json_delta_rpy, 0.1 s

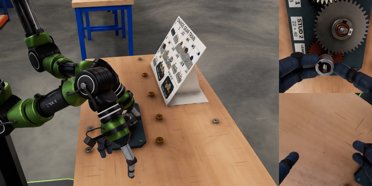R 453 -398 130, 0 0 -100, -59 81 -1, 92, tips 0 -55 146, 12 54 147, -12 54 147. L 471 -159 58, -3 4 -100, 100 -8 -3, 20, tips 0 19 129, 12 -18 130, -12 -18 130. Base. Camera 469 -949 698, 7 84 -53, 99 -10 -2

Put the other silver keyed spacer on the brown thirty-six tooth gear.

{"left": {"position": {"x": 0.0, "y": -0.1, "z": -2.2}, "grip": 0.04}}
